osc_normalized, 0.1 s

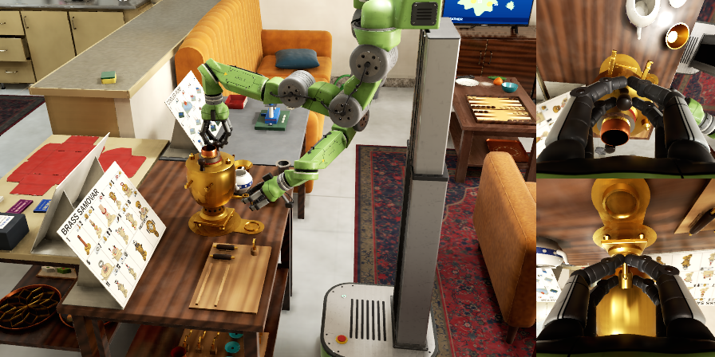R 493 141 113, 79 -12 -61, 15 99 0, 0, tips 19 -8 144, 18 6 144, -18 16 147, -18 -17 147. L 620 37 284, -2 1 -100, -100 -9 2, 0, tips 18 8 143, 18 -5 142, -18 -20 146, -18 16 146. Base. Camera 162 1730 1111, 14 -86 -49, -99 -15 -2

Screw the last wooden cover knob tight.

[0.001, 0.003, -0.001, 0.000, 0.000, 0.000, 1.00, 0.000, 0.000, 0.000, 0.000, 0.000, 0.000, 0.000, 0.000, 0.000, 0.000, 0.000, 0.000, -0.006, -0.001, 0.006, 0.004, -0.008, -0.195, 1.00, 0.000, 0.000, 0.000, 0.000, -0.007, 0.005, 0.000, 0.000, 0.000, 0.000, 0.000, 0.000, 0.000, 0.000, 0.000]
